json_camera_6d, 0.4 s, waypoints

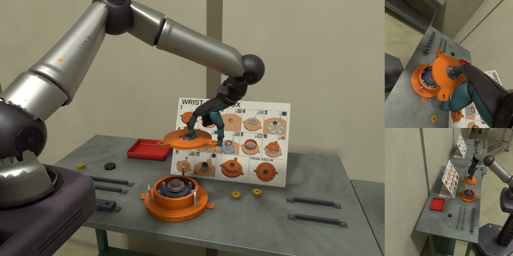R 41 32 875, 2 93 36, -87 -17 47, 68, tips 16 5 125, 24 88 125, 7 89 125, -10 43 56, -22 41 51. Base. Camera 586, -1 -93 -36
{"arm": {"position": [0.041, 0.032, 0.875], "rotation": [-0.499, 0.324, -0.803, -0.866, -0.166, 0.471], "gripper": 0.068, "thumb": [0.016, 0.005, 0.125], "index": [0.024, 0.088, 0.125], "middle": [0.007, 0.089, 0.125], "ring": [-0.010, 0.043, 0.056], "little": [-0.022, 0.041, 0.051]}, "base": [0.000, 0.000, 0.000]}

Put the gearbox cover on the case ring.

{"arm": {"position": [0.042, 0.125, 0.911], "rotation": [-0.499, 0.324, -0.804, -0.866, -0.173, 0.468], "gripper": 0.054, "thumb": [0.018, 0.046, 0.117], "index": [0.023, 0.065, 0.123], "middle": [0.006, 0.073, 0.123], "ring": [-0.010, 0.043, 0.056], "little": [-0.021, 0.041, 0.051]}, "base": [0.000, 0.000, 0.000]}
